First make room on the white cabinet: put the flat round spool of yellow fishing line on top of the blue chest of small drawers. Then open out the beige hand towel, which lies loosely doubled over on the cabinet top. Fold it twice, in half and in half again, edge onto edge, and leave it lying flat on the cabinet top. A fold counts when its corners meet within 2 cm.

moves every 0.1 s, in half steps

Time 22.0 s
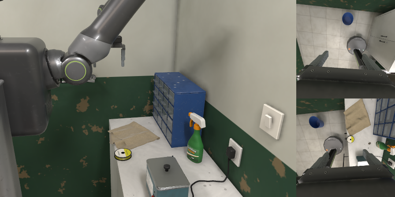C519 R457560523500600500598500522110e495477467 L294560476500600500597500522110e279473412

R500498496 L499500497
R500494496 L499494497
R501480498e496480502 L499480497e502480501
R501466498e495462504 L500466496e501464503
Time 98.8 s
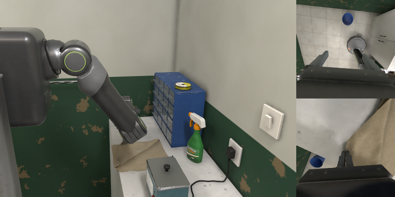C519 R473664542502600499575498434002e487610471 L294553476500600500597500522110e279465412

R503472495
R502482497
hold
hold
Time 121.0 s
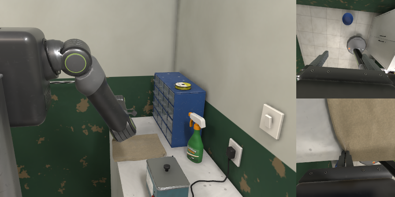C519 R462667550500600498524498403002e476613479 L294553476500600500597500522110e279465412

R500496500
R501494498
R500486496
R501478494
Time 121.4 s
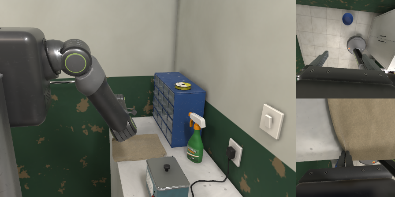C519 R462665550500600498524498403002e477613479 L294553476500600500597500522110e279466412

R501472494
R502472492
R501482494
hold
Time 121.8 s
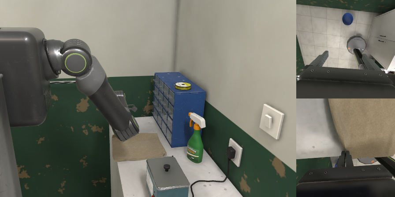C519 R463660549500600498524498403002e479612479 L294553476500600500597500522110e279466412

hold
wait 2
R503490488
R505478477502502501500
R507468465508502502500
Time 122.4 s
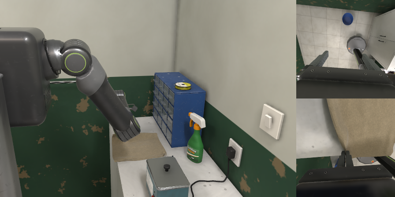C519 R463658547500600499523499403002e481611477 L294553476500600500597500522110e279466412

R508462456512502503500
R509460454521502504500
R508460456530502504500
R508462456535502507500
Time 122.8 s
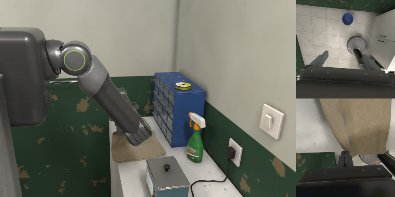C519 R465650537498599515522515403002e493608462 L294553476500600500597500522110e279466412

R509466459535502507500
R508474460535502507500
R506482464535502507500
R506484464536500506500
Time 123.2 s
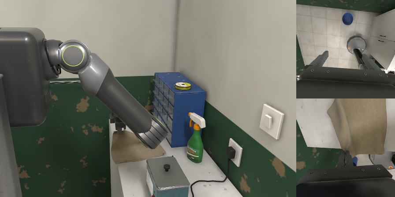C519 R467644529493591540518541411002e505598442 L294553476500600500597500522110e279465412

R506486464536500506500
R507492462535502507500
R508500460535502507500
R506512459534500506500
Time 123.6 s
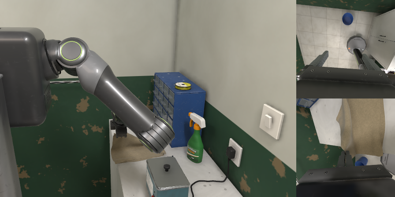C519 R468643521489577563515564425002e507590421 L294553476500600500597500522110e279465412

R507524458533500508500
R507534458529502506500
R507538458525502506500
R506544464518502504500
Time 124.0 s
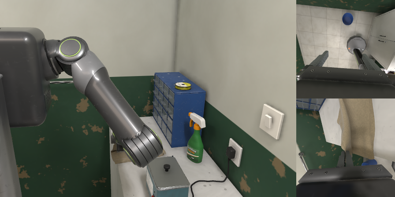C519 R470650512487561578511579440002e496589403 L294553476500600500597500522110e279465412

R505548468512500503500
R505544477506500501500
R504534486
R501518494
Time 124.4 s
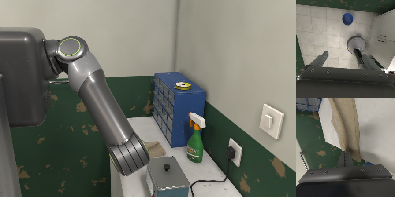C519 R471659506486556582510583445002e488592399 L294553475500600500597500522110e279465412

hold
hold
hold
R501498498502502501510
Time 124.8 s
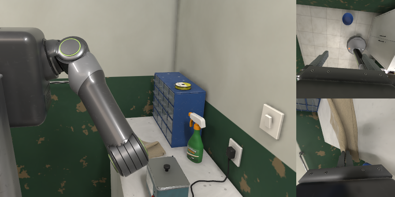C519 R471660506486556581510583444002e488593399 L294553476500600500597500522110e279465412

R501500498502502501505
R499500497500500500511
hold
hold
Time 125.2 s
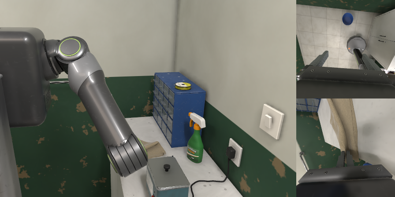C519 R471660506487556582509583445010e488593398 L294553476500600500597500522110e279465412

hold
hold
hold
R501498498500500500508
hold
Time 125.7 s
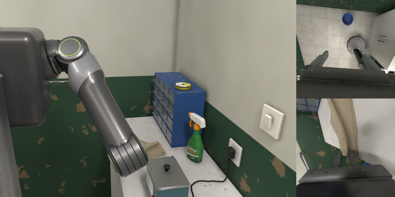C519 R471660506487556582509583445021e488593399 L294553476500600500597500522110e279465412

R501494494494500499500
R503486480483500497500
R505478473474500496500
R507472469470498496500
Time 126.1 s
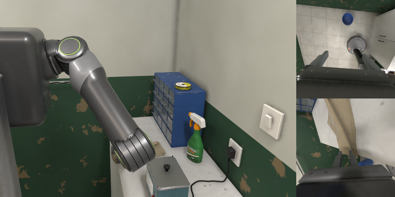C519 R472656502488568573511574433021e492588398 L294553476500600500597500522110e279465412

R505468473469496493503
R504464482469494493500
R508466502470490491504
R515476530471488490500
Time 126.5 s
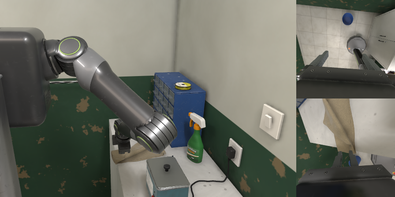C519 R473649500489583554520555419023e507579406 L294553475500600500597500522110e279465412

R524488557472490488505
R532498578473490486500
R536502587471492487500
R538502588471492490500
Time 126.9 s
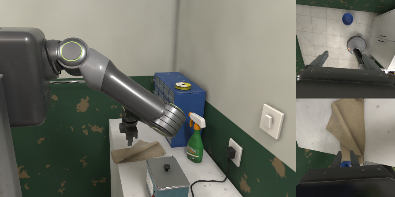C519 R480649518494594534530534411026e516581432 L294553476500600500597500522110e279465412

R537502586473490491504
R533502584473492491500
R533502584472492492500
R533502584473492495500
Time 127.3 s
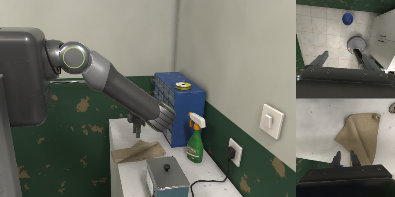C519 R489650537498599513538513408030e512590457 L294553476500600500597500522110e279465412

R531500575474492496500
R522500556480494497500
R514500534488496497503
R506498513
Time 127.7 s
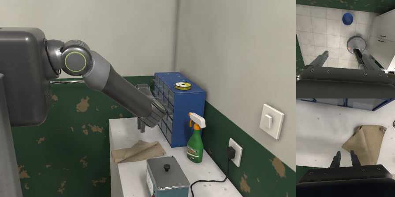C519 R493650549499600499542499409030e504594476 L294553476500600500597500522110e279465412

hold
hold
hold
hold
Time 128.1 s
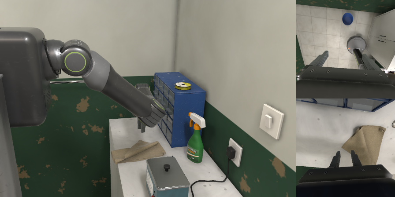C519 R493650549500600500542500409033e504594476 L294553476500600500597500522110e279466412

hold
hold
R497510498
R497522498500502500500
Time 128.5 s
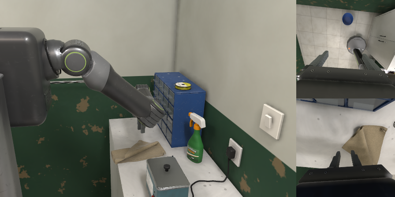C519 R493651549500600500542500409033e503595476 L294553476500600500597500522110e279465412

R493536500498504499500
R493546503498504499500
R495546501498504499500
R497536498
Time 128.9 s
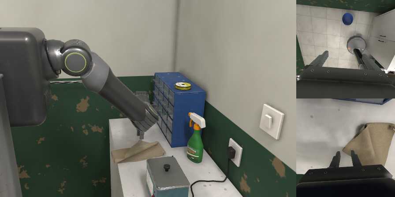C519 R492661550500600498539498408033e497600478 L294553476500600500597500522110e279465412

R499524497
R499514497
R499506497
R499500497
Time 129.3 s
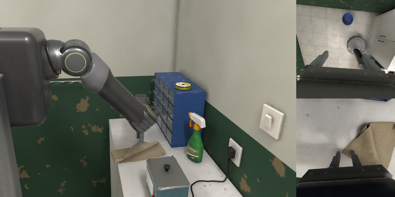C519 R492665550500600498539498408033e495601478 L294553476500600500597500522110e279466412

hold
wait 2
R501502498
R499504497
R499504497
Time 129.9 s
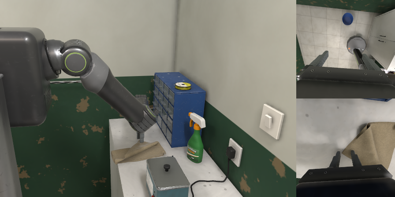C519 R492665550500600498539498408033e495601478 L294553476500600500597500522110e279465412

R498504499
R498504499
R499504497
R499504497
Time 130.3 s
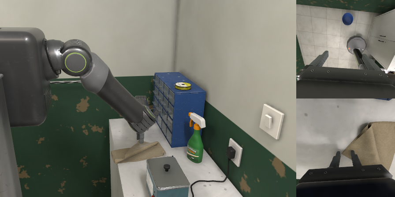C519 R492667550500600498539498408033e495602478 L294553476500600500597500522110e279465412

R499506497
R499506497
R499498497
hold
